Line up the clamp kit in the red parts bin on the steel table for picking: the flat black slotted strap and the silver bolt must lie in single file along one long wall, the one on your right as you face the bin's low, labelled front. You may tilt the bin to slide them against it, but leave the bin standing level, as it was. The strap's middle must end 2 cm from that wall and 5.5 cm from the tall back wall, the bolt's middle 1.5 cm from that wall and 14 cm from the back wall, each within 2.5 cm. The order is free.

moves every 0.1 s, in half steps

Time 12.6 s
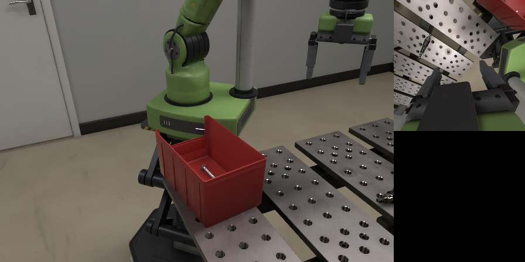C530 R573566420500600500408500538094e523495460

R499498503500500500460
R485502500500494500460
R462510496500482500460
R436518492500472500500
R420524490500462500463
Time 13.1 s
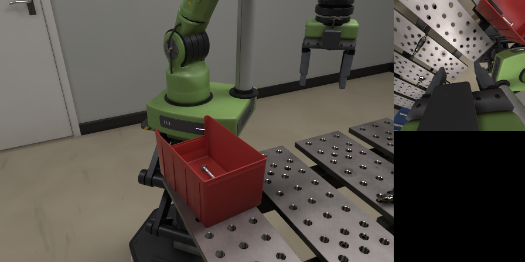C530 R564570419500600500403500524061e519493461

R411530489500458500500
R409532490500456500500
R409532490500456500500
R410534487500456500500
R410538487500456500500
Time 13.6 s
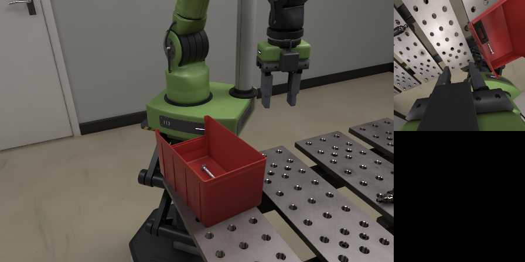C530 R540579415500600500401500484046e509489463

R413540489500456500500
R423540491500460500500
R435540495500466500500
R451536497498472501500
R467530499498480501500
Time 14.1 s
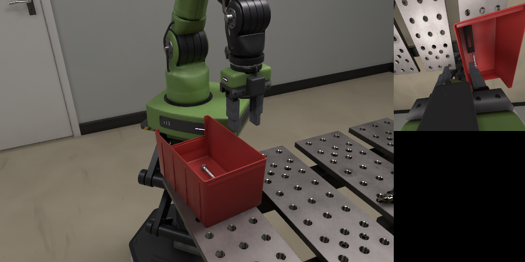C530 R524590413501600500411501454046e505490460

R482518499499488503500
hold
R499498503500498500500
hold
hold
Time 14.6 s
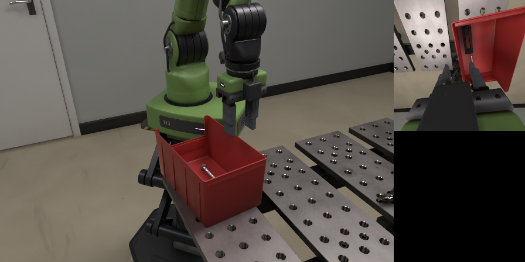C530 R522592412500600500413500450046e506490459

R499512503
R499534503
R499552503
R499560503
R500554504
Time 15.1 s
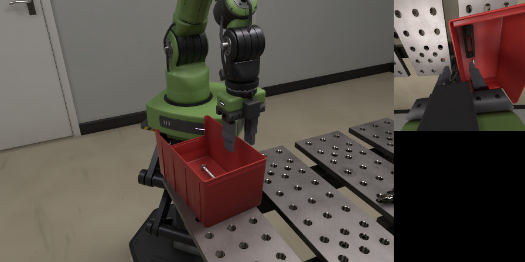C530 R522604413500600500413500450046e509494453

R500540504
R499522503
R499508503
hold
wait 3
R499496503
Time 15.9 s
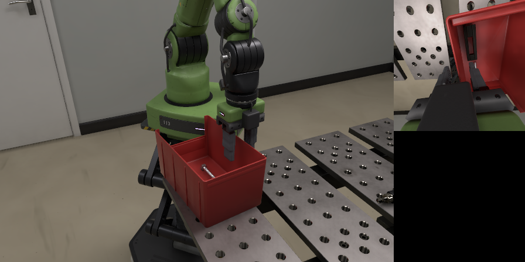C530 R522608413500600500413500450046e510496449

R498494505
hold
hold
hold
R500498500500500500460
R500498500500500500460
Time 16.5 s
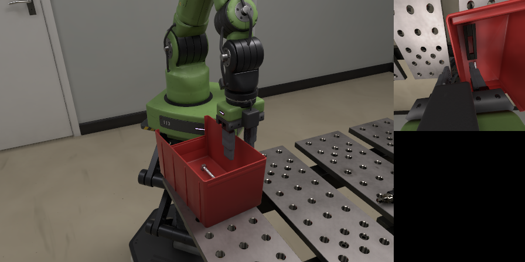C530 R522608413500600500413500450046e510496449

R499498503500500500460
hold
hold
R499498503500500500470
hold
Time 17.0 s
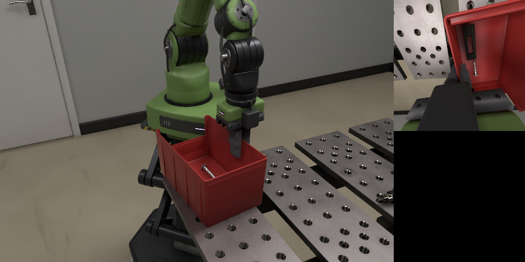C530 R522608413500600500413500450008e510496449

hold
R499494503501500497500
R498484501506500489500
R496474500509500481500
R493466499513500473500
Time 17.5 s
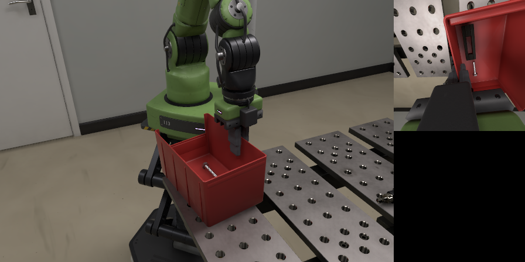C530 R522605413505600503413506450007e507495449

R490462498516500470500
R490462496517500469500
R487464495517500469500
R484466494516500470500
R482468494516500470500
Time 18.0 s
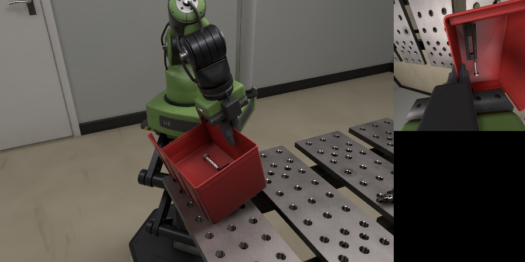C530 R518596411529594517418534453007e495496445

R485474495513500475500
R486482497511500480500
R493490499
hold
hold
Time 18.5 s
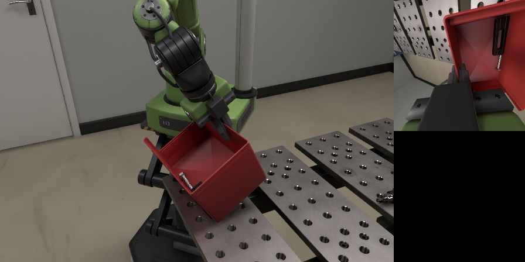C530 R515593409541588524424547456007e488499441

R508504508497500503500
R511510511492500512500
R515518511488502518500
R515524511487502521500
R510528509488500522500
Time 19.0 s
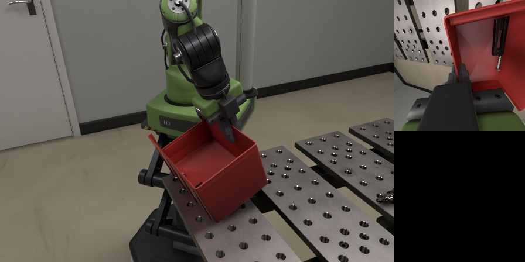C530 R519596411529594516418533453007e495496446

R510530509486500523500
R510532509486500523500
R510530509488500522500
R507528506489498520500
R504524505492498516500e538508502
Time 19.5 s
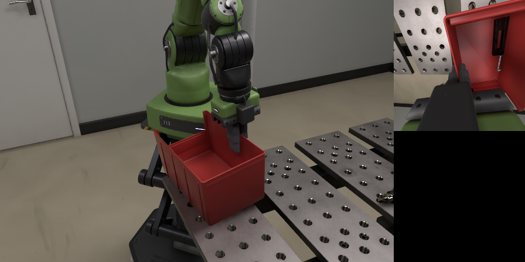C530 R521605413506600503413507451007e506495449

R502516504494500511500e530508500
R502510504496500506500
R499504503
R499502503
hold
hold
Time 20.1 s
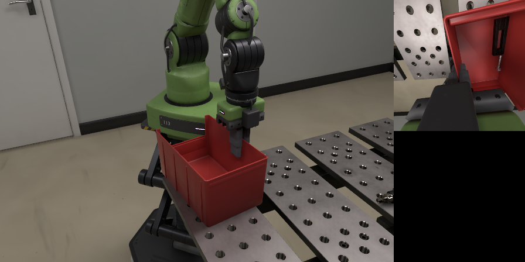C530 R522608413499600499413499450007e511496450

R499500503501500497540
R499500503501500497540
R499500503501500497540
R500494500501500497540
R501476502502500499540
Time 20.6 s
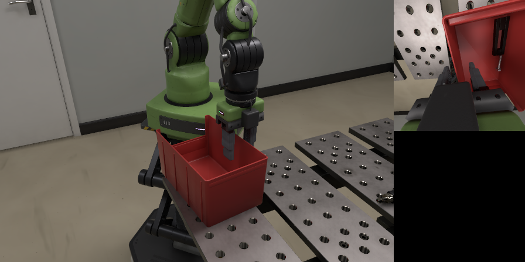C530 R522607413500600500413500450053e511496450

R501452502500500500540
R499424503500500500534
R499404503
R499402503
R499418503
